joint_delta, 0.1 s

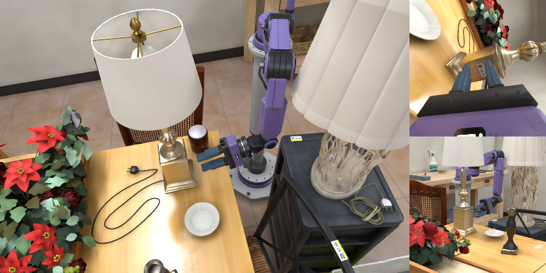R joints 57 8 72 113 -114 80 -72, 55 -531 108, -65 -73 -21, -31 0 95, 35. Camera 402 -898 847, -42 48 -77, 81 58 -8

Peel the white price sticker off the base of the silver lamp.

R507496547447504548390475
